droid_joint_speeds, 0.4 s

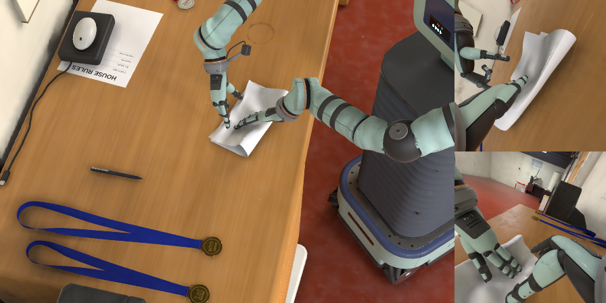R joints 40 56 -34 78 119 -67 -5, 526 -263 810, -25 33 -91, 79 61 1, 56, tips 13 -8 104, 13 85 105, 5 36 62. L joints 78 -3 -87 61 55 -65 57, 473 -175 753, 18 26 -95, -61 79 10, 25, tips 47 -87 63, 22 -121 81, 3 -129 86. Torso joints 230. Camera 953 576 2253, -21 -45 -87, -85 52 -6

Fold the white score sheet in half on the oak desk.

[-0.07, -0.14, -0.07, -0.02, -0.24, 0.15, -0.10, 0.30, 0.000, 0.000, 0.000, 0.000, 0.000, 0.000, 0.000, 0.000, 0.000, 0.00, 0.00, 0.00, 0.00, 0.00, 0.00, 0.00, 0.69, 0.000, 0.000, 0.000, 0.000, 0.000, 0.000, 0.000, 0.000, 0.000, 0.000]
